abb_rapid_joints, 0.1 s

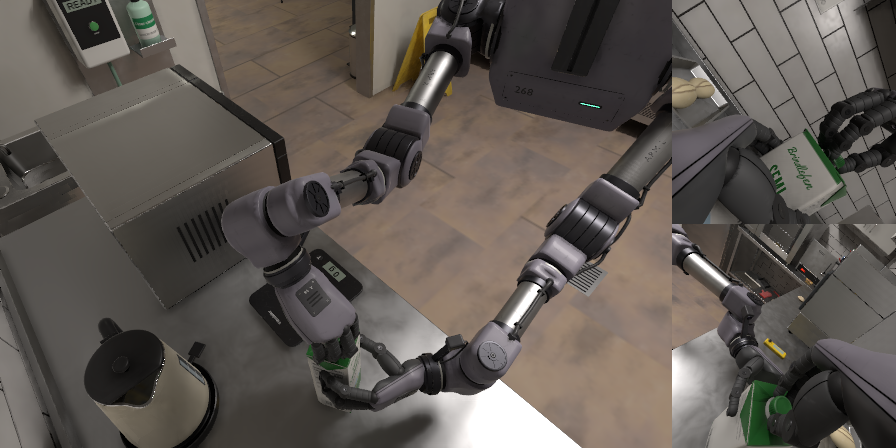R joints 66 0 55 38 -106 -62, 677 -172 238, 0 0 -100, 23 97 0, 18, tips 15 30 124, 22 62 126, 5 63 125, -12 56 122, -30 57 109. L joints 43 -18 44 89 -41 -6, 679 -164 169, -1 -99 14, -100 1 0, 62, tips 16 -8 125, 24 -85 125, 5 -85 125, -14 -85 122, -36 -83 109. Torso joints 529. Base. Camera 912 -1 812, -56 -37 -74, -50 87 -5
T_ROB_R: MoveAbsJ [65.6,0.3,54.6,37.6,-106.5,-61.5], vmax, fine, tool0;
T_ROB_R: g_MoveTo 18.2;
T_ROB_R: Set_thumb [15.1,29.6,124.1];
T_ROB_R: Set_index [21.8,62.1,126.1];
T_ROB_R: Set_middle [5.0,63.4,125.1];
T_ROB_R: Set_ring [-11.6,56.2,122.0];
T_ROB_R: Set_little [-30.1,56.7,109.3];
T_ROB_L: MoveAbsJ [42.6,-18.1,43.5,89.0,-41.2,-6.1], vmax, fine, tool0;
T_ROB_L: g_MoveTo 61.9;
T_ROB_L: Set_thumb [15.8,-8.1,124.6];
T_ROB_L: Set_index [23.9,-84.6,125.4];
T_ROB_L: Set_middle [5.0,-85.4,125.3];
T_ROB_L: Set_ring [-14.2,-85.4,121.8];
T_ROB_L: Set_little [-35.6,-82.9,109.2];
Set_torso [529.5];
Set_base [0.0,0.0,0.0];

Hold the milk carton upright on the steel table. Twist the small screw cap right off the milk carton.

T_ROB_R: MoveAbsJ [71.7,0.5,41.9,39.4,-107.4,-73.3], vmax, fine, tool0;
T_ROB_R: g_MoveTo 2.8;
T_ROB_R: Set_thumb [18.1,64.6,109.1];
T_ROB_R: Set_index [20.0,42.4,118.3];
T_ROB_R: Set_middle [5.0,51.8,120.7];
T_ROB_R: Set_ring [-11.7,56.1,122.0];
T_ROB_R: Set_little [-30.6,57.1,109.3];
T_ROB_L: MoveAbsJ [42.0,-18.2,44.5,88.2,-41.5,-5.3], vmax, fine, tool0;
T_ROB_L: g_MoveTo 46.9;
T_ROB_L: Set_thumb [19.3,-52.4,113.7];
T_ROB_L: Set_index [21.9,-56.7,120.5];
T_ROB_L: Set_middle [5.0,-68.9,122.2];
T_ROB_L: Set_ring [-14.2,-77.2,121.4];
T_ROB_L: Set_little [-36.6,-78.9,110.2];
